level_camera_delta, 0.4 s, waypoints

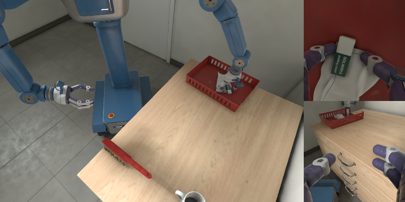R -290 606 496, 95 27 15, 16 -1 -99, 56, tips 0 -37 145, 12 36 147, -12 36 147. L 424 777 672, 1 100 4, -97 2 -26, 55, tips 0 17 146, 12 -34 147, -12 -77 146. Camera 799, -1 80 61, 100 2 0

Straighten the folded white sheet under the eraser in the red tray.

R500500500500500500501t500500500i500500500m500500500 L501501499503500504498t500499500i500501500m500500500
